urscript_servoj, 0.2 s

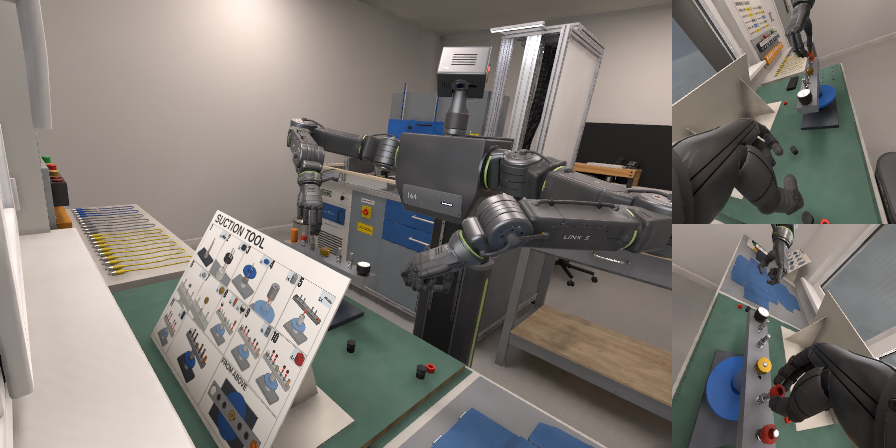R joints 107 60 -112 125 87 -43 9, 441 -133 1011, 0 0 -100, 55 84 0, 12, tips 12 27 104, 20 51 105, 6 52 105, -9 35 52, -18 34 47. L joints 67 71 -72 113 107 -57 -17, 440 211 982, -21 -15 -96, -57 82 0, 17, tips 14 -19 90, 14 -60 92, 5 -37 62, -8 -34 55, -18 -33 50. Torso joints 739. Base. Camera 998 533 1273, -66 -70 -27, -74 67 8
servoj([1.8757, 1.0543, -1.9616, 2.1899, 1.5239, -0.7421, 0.1610]) # right
rq_move(216) # right
set_thumb([0.012, 0.027, 0.104]) # right
set_index([0.020, 0.051, 0.105]) # right
set_middle([0.006, 0.052, 0.105]) # right
set_ring([-0.009, 0.035, 0.052]) # right
set_little([-0.018, 0.034, 0.047]) # right
servoj([1.1675, 1.2391, -1.2556, 1.9668, 1.8601, -0.9941, -0.2961]) # left
rq_move(202) # left
set_thumb([0.014, -0.019, 0.090]) # left
set_index([0.014, -0.060, 0.092]) # left
set_middle([0.005, -0.037, 0.062]) # left
set_ring([-0.008, -0.034, 0.055]) # left
set_little([-0.018, -0.033, 0.050]) # left
set_torso([0.739])
set_base([0.000, 0.000, 0.0000])

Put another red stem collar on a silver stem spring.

servoj([1.8681, 1.0544, -1.9654, 2.1923, 1.5099, -0.7360, 0.1669]) # right
rq_move(255) # right
set_thumb([0.013, 0.031, 0.103]) # right
set_index([0.019, 0.049, 0.105]) # right
set_middle([0.006, 0.051, 0.105]) # right
rq_move(200) # left
set_thumb([0.013, -0.019, 0.091]) # left
set_base([0.000, 0.000, 0.0001])
